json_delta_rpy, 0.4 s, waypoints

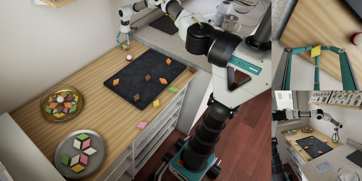R -158 -878 17, 1 -5 -100, 98 19 0, 35, tips 0 -26 199, 18 11 199, -21 13 200. Base. Camera 699 83 915, -48 -47 -74, -70 71 0

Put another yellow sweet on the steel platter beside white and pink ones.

{"arm": {"position": {"x": 2.7, "y": 8.2, "z": 25.1}, "rotation": {"roll": 0.0, "pitch": -0.1, "yaw": 1.0}, "grip": 0.11, "thumb": {"thumb_x": 0.0, "thumb_y": 5.5, "thumb_z": -1.6}, "index": {"index_x": -2.1, "index_y": -2.8, "index_z": -0.6}, "middle": {"middle_x": 4.4, "middle_y": -6.5, "middle_z": -1.5}}}
